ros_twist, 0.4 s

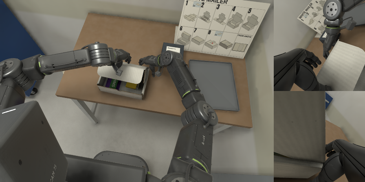R 618 -95 859, -6 10 -99, 52 85 5, 81, tips 13 -11 103, 17 87 105, 3 90 105, -11 90 103, -23 87 86. L 534 8 998, 0 0 -100, -89 46 0, 55, tips 12 -6 105, 18 -73 105, 3 -74 105, -10 -74 102, -23 -75 92. Base. Camera 126 -112 1652, 41 6 -91, 16 -99 1

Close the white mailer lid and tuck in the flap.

right_twist: {linear: {x: -0.016, y: -0.001, z: 0.000}, angular: {x: -0.01, y: -0.01, z: 0.02}}
right_gripper: {position: 0.081}
right_thumb: {thumb_x: 0.000, thumb_y: 0.000, thumb_z: 0.000}
right_index: {index_x: 0.002, index_y: 0.005, index_z: -0.002}
right_middle: {middle_x: 0.000, middle_y: 0.000, middle_z: 0.000}
right_ring: {ring_x: 0.000, ring_y: 0.000, ring_z: 0.000}
right_little: {little_x: 0.000, little_y: 0.000, little_z: 0.000}
left_twist: {linear: {x: -0.049, y: 0.015, z: -0.030}, angular: {x: -0.14, y: -0.23, z: 0.00}}
left_gripper: {position: 0.056}
left_thumb: {thumb_x: 0.002, thumb_y: 0.003, thumb_z: 0.000}
left_index: {index_x: 0.000, index_y: 0.000, index_z: 0.000}
left_middle: {middle_x: 0.000, middle_y: 0.000, middle_z: 0.000}
left_ring: {ring_x: 0.000, ring_y: 0.000, ring_z: 0.000}
left_little: {little_x: 0.000, little_y: 0.000, little_z: 0.000}
cmd_vel: {linear: {x: 0.000, y: 0.000}, angular: {z: 0.000}}
